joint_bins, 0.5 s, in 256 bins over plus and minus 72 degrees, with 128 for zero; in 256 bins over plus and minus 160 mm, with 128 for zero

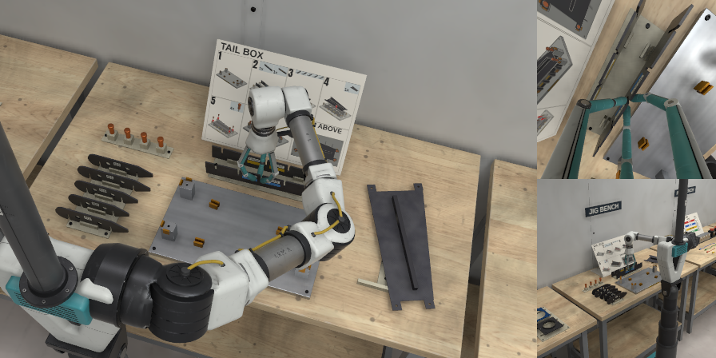R joints 62 36 -59 74 -116 96 31, 608 -196 56, 0 0 -100, -100 0 0, 9, tips 0 -5 199, 12 7 200, -11 7 201. Torso joints 479. Base. Camera -379 -410 1446, 57 11 -81, 27 -96 6

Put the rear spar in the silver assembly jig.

131 137 131 151 138 142 148 0 128 128 128 128 128 128 128 128 128 128 128 128 128
